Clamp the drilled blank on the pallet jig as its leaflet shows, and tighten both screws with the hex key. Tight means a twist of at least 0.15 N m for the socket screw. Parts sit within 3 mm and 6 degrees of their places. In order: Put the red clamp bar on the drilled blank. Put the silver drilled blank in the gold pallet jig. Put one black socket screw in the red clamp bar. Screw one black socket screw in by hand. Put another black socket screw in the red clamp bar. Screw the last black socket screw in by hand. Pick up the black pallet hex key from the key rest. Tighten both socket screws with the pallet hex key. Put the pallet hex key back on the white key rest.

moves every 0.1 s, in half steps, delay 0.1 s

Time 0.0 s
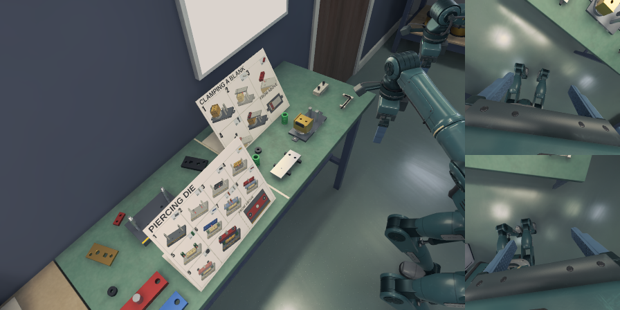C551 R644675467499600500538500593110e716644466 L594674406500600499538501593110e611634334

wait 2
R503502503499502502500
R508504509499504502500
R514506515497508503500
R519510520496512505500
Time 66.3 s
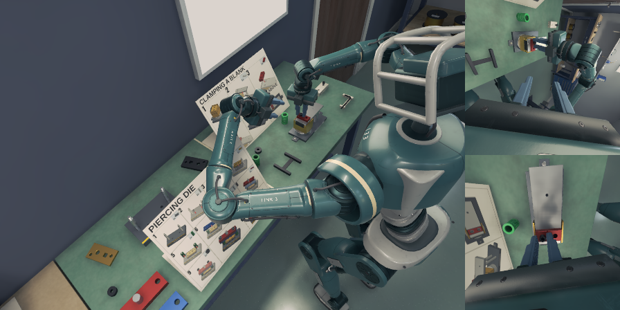C551 R547722478501600500595499468017e621660486 L522678440568557547547418533040e474667343

R500500500500380500500
R500502500500378500500e500500500
R500504500498378499500
R500502500498378499500
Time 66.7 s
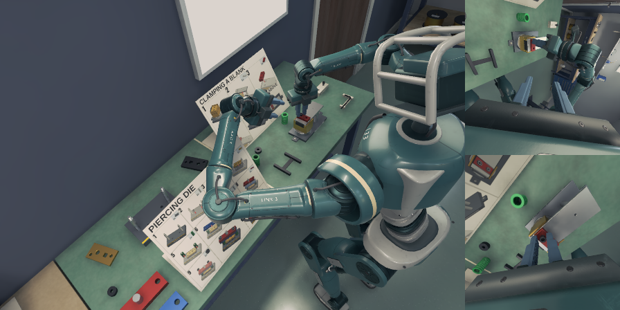C551 R547722478500600500586500552017e621661486 L522678440568557547547418533040e474667343

R500502500498378499500
R498500499500382500494
R500500500500418500500
R500500500500464500500
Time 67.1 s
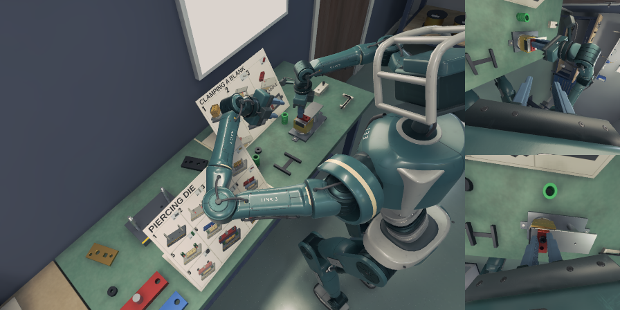C551 R547722478500600500518500598013e621663487 L522678440568557547547418533040e474667343

hold
R500500500500502500500
R500500500500540500500
R500502500500586500500
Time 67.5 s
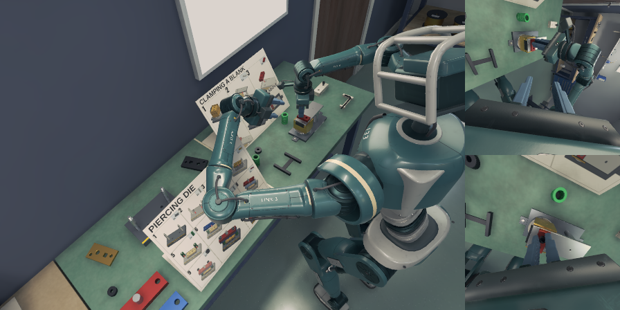C551 R547722478500600500514500599012e621663487 L522678440568557547547418533040e474667343

R500502500502614501500
R501502498502622501500e501486498
R501502498500622500500
R499500498500622500500
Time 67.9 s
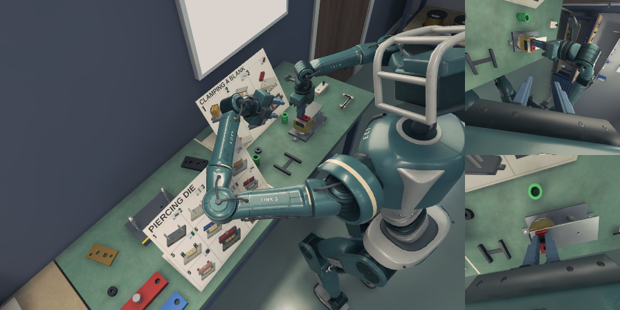C551 R547722478500600500587500549012e621661486 L522678440568557547547418533040e474667343

R499500498500622500500
R499500498502622501500
R499500498502622501500
R499500498502622501500
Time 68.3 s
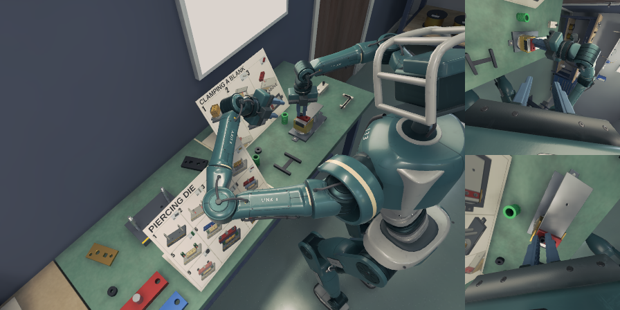C551 R547723478501600501597499475012e621660486 L522678440568557547547418533040e474667343

R496500499499620502500e501486498
R496500499499620502500
R498500499502620501500
R498500499502624501500
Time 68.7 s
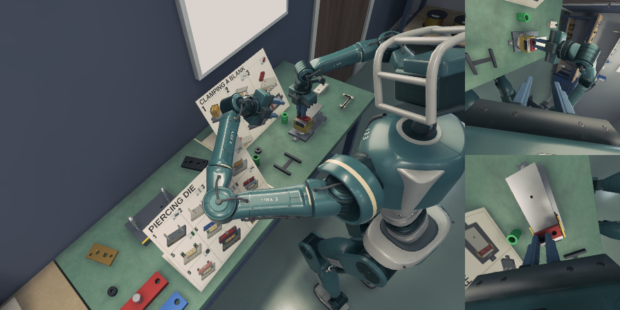C551 R547723478501600500544500410012e621657486 L522678440568557547547418533040e474667343

R498500499502624501500
R500500500502622501500
R500500500502620501500
R500500500502620501500
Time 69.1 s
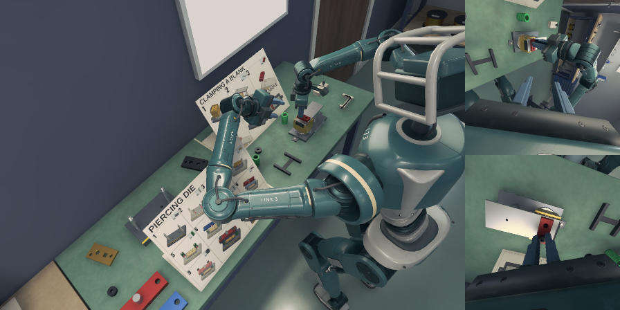C551 R547723478500600500458501409012e620655485 L522678440568557547547418533040e474667343

R501500498500620500500e499480496
R501500498500622500500
R499500498500622500500
R499500498502622501500
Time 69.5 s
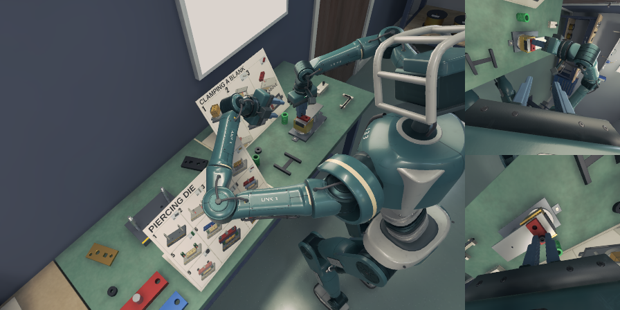C551 R547723478500600500403500474012e620652484 L522678440568557547547418533040e474667343

R499500498502622501500
R499500498500622500500
R498500499500620500500
R498500499500618500500
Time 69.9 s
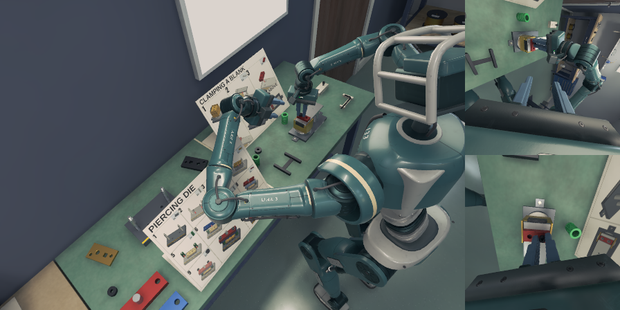C551 R547723478500600500418500557012e619649483 L522678440568557547547418533040e474667343

R498500499500582500500
R498500499500536500500
hold
hold
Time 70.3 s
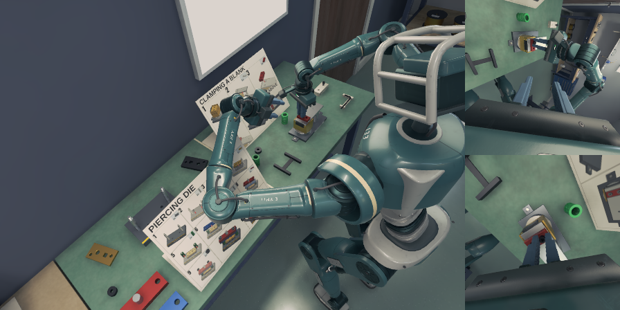C551 R547723478500600500454500589012e619648483 L522678440568557547547418533040e474667343

R498500499500500500505
hold
R500500500500496500500
R500498500500462500500
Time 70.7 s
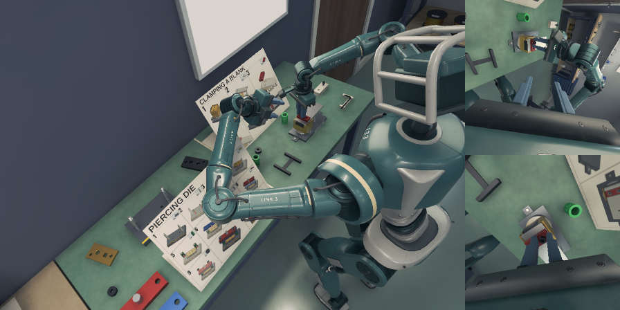C551 R547723478500600500454500589017e619648483 L522678440568557547547418533040e474667343

R500496500500420500500
R499496502498394499500e503508503
R499498502498388499500
R500498500498388501500
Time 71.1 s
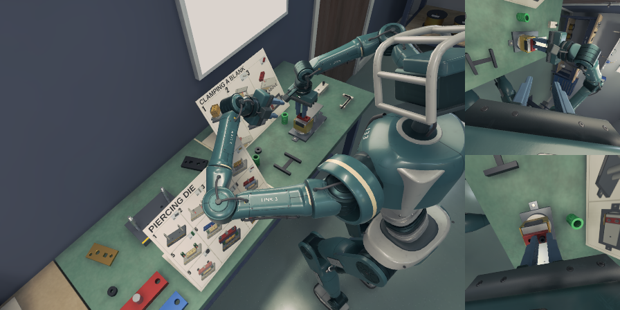C551 R547722478501600500413501550017e619650483 L522678440568557547547418533040e474667343

R500500500499386502500
R500502500500386500500
R500502500500386500500
R500500500498386499500
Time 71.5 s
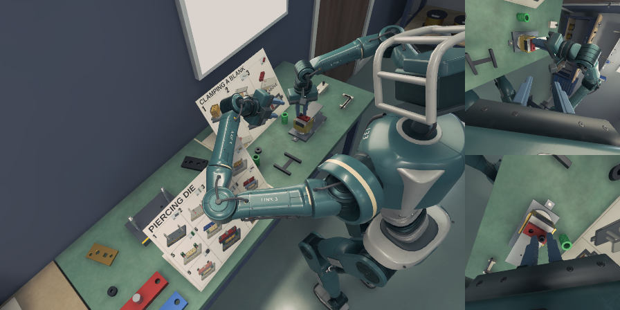C551 R547722478500600500404501471017e620653485 L522678440568557547547418533040e474667343

R500500500498388499500
R500500500500388500500e501508502
R500500500498386501500
R500500500498386501500
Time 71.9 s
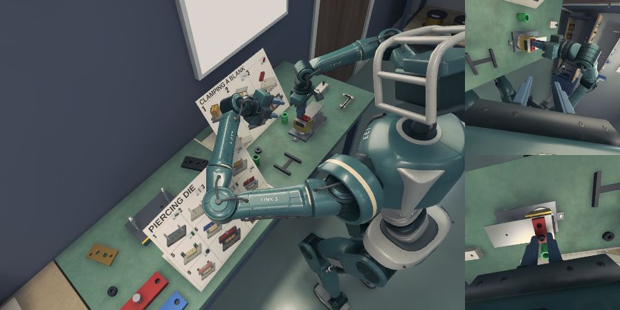C551 R547722478500600500456501410017e620656485 L522678440568557547547418533040e474667343

R500502500500388500500
R500504500500388500500
R500502500498388499500
R499502502498388499500e500502500
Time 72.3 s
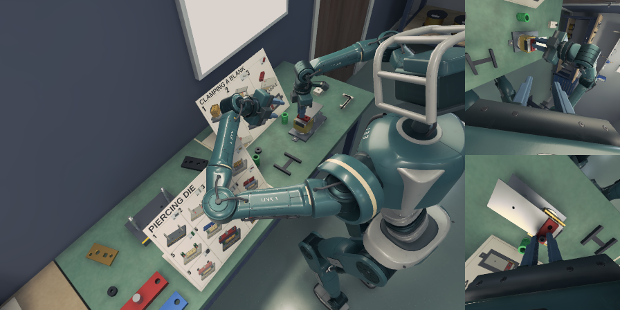C551 R547723478500600500544500410017e621659486 L522678440568557547547418533040e474667343

R500502500498390499494
R501500498500422500500
R500500500
R499500502500494500500
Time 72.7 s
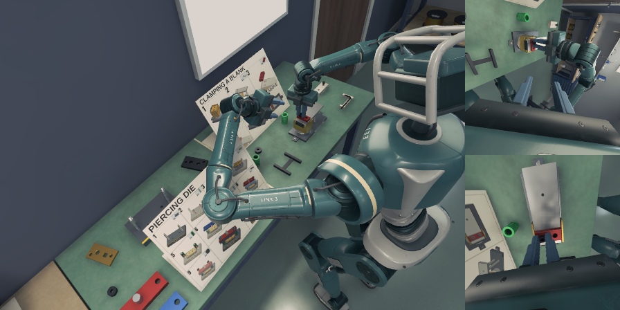C551 R547723478500600500584500446012e621659486 L522678440568557547547418533040e474667343

R499500502500502500500
R499500502500536500500
R499500502502580501500
R499500502502606501500
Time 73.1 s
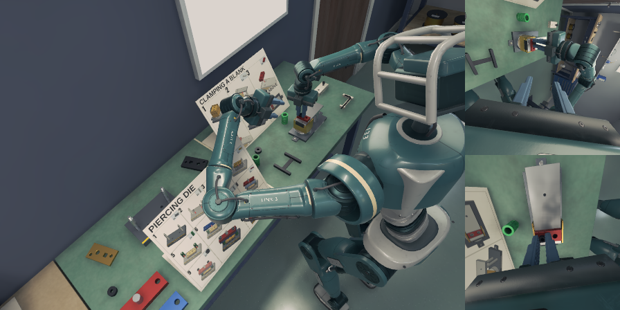C551 R547723478501600500567500426012e621659486 L522678440568557547547418533040e474667343

R499500502502614501500
R500500500502614501500
R500500500502612501500e497486497
R500500500502612501500
